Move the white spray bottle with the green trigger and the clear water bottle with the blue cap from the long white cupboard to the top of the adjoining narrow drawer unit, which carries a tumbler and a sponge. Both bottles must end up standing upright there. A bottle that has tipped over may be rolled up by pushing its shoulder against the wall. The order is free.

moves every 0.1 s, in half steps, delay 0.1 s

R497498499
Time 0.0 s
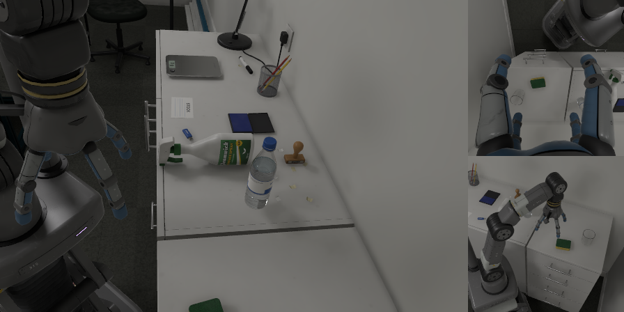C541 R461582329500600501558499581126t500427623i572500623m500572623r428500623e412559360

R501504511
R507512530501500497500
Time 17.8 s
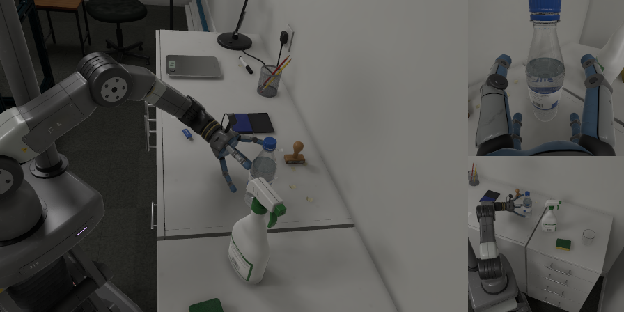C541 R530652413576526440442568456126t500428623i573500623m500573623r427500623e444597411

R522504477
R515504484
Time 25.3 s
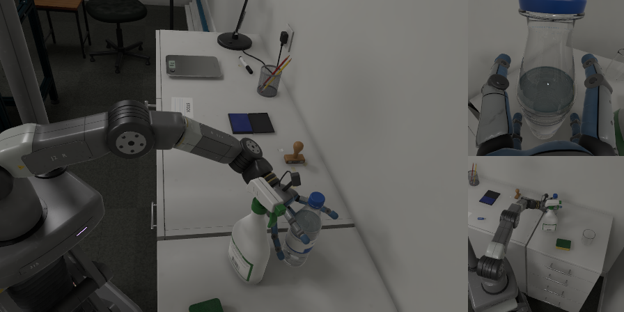C541 R558654366564534431430564468126t500427623i574500623m500573623r427500623e461609388

R470480527
R464476536
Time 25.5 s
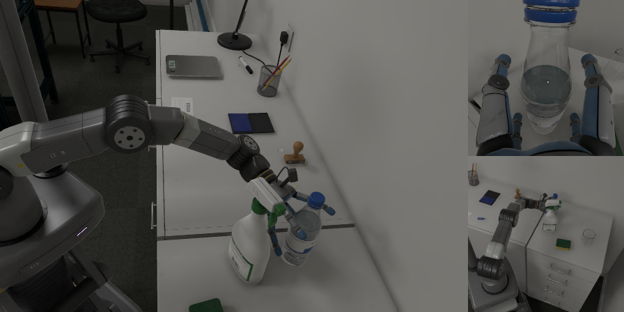C541 R556652369564534431430564467126t500427623i573500623m500573623r427500624e460607389

R463474539
R464476536
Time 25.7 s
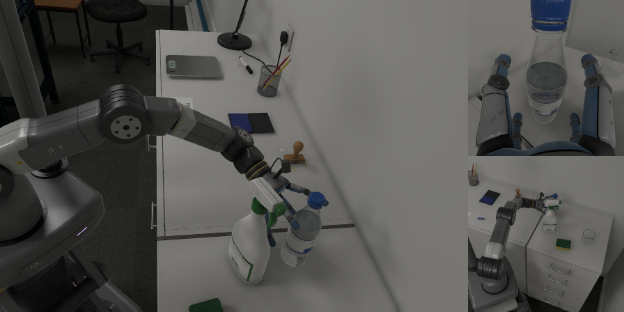C541 R552650373564534431431564467126t500427623i573500623m500573623r427500624e458602391

R468480530
R473482523
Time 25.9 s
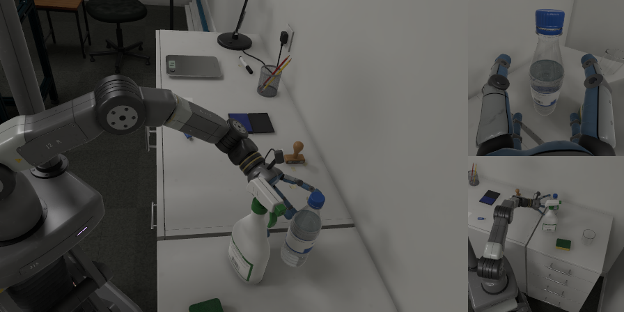C541 R548648377564534431431564467126t500427623i573500623m500573623r427500624e455599393

R484488514
hold
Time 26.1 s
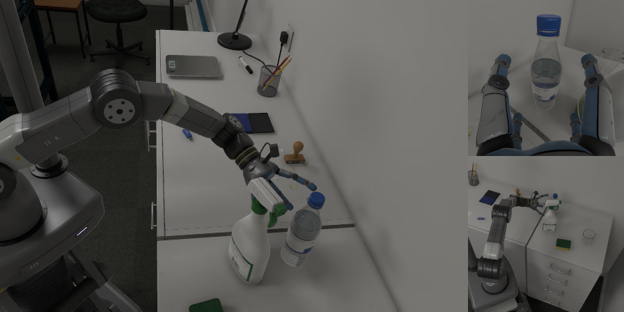C541 R546646379564534431431564467126t500427623i573500623m500573623r427500624e454596394

hold
R490490522
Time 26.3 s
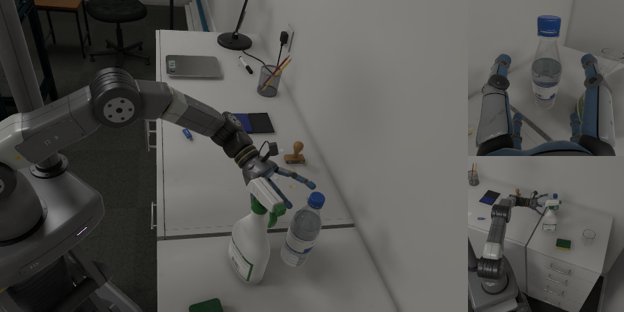C541 R546646380564534431430564467126t500427623i573500623m500573623r427500624e453596395

R482484548
R477480561
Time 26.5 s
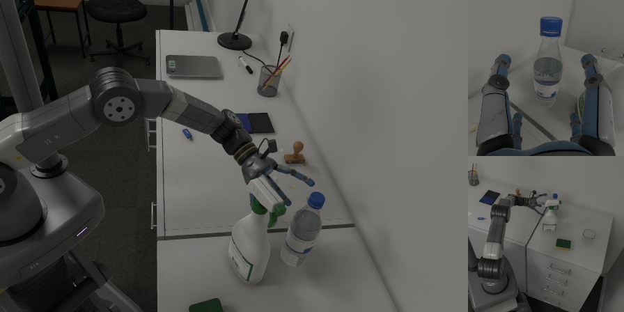C541 R545645383564534431430564467126t500427623i573500623m500573623r427500624e453596396

R477480561
R480482553
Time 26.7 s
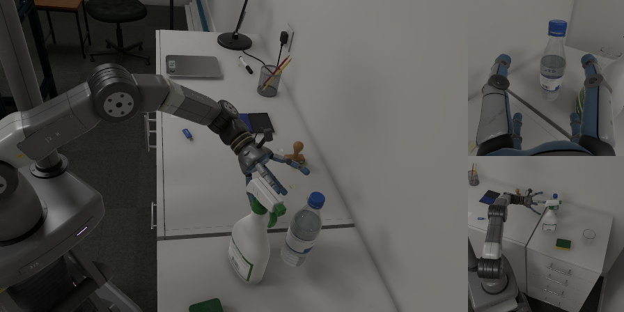C541 R543643390564534431430564467126t500427623i573500623m500573623r427500623e452596399

R483486541
R490490522
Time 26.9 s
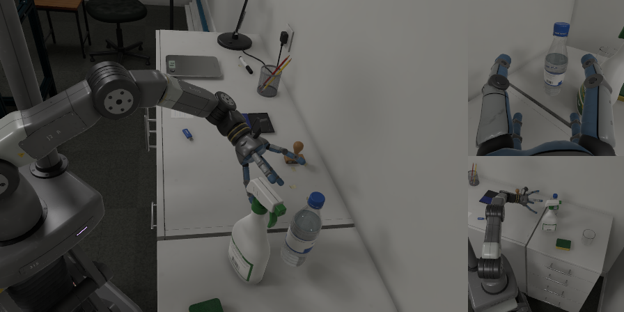C541 R541642396564534431430564467126t500427623i573500623m500573623r427500623e450596402

hold
hold
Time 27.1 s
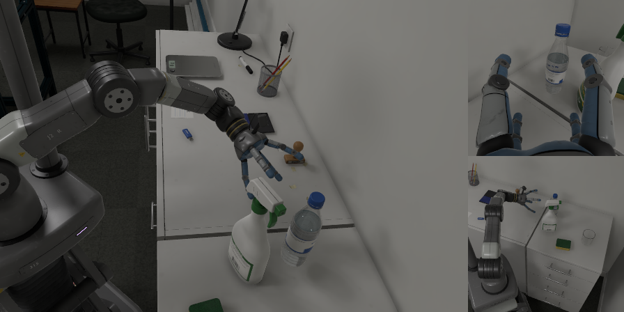C541 R540641398564534431430564467126t500427623i573500623m500573623r427500623e450597403

hold
hold
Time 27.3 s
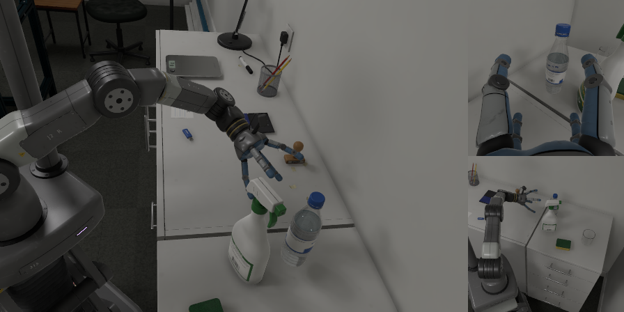C541 R540641397564534431430564467126t500427623i573500623m500573623r427500623e450597403

hold
hold
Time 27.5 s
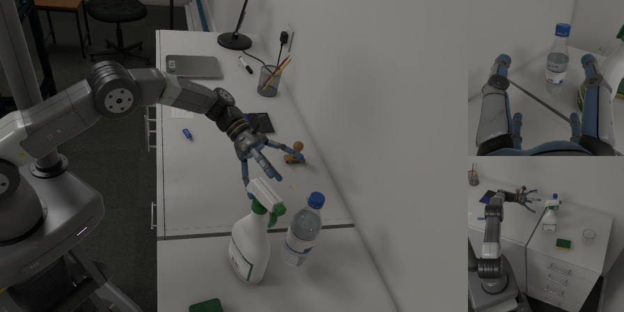C541 R540641397564534431430564467126t500427623i573500623m500573623r427500623e450597403

hold
hold
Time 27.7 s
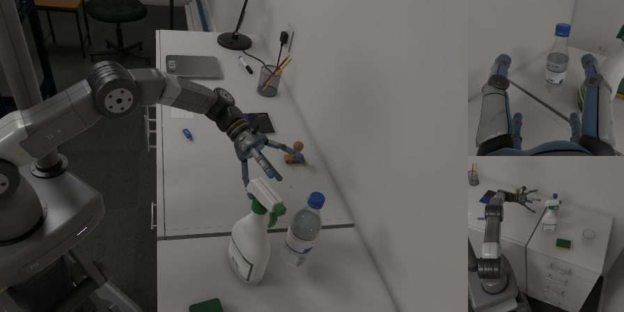C541 R540641397564534431430564467126t500427623i573500623m500573623r427500623e450597403

hold
hold
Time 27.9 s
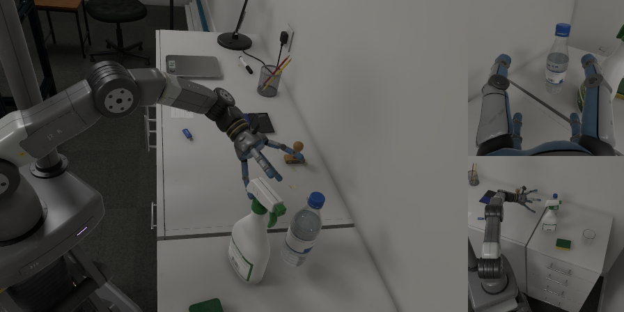C541 R540641397564534431430564467126t500427623i573500623m500573623r427500623e450597403

done
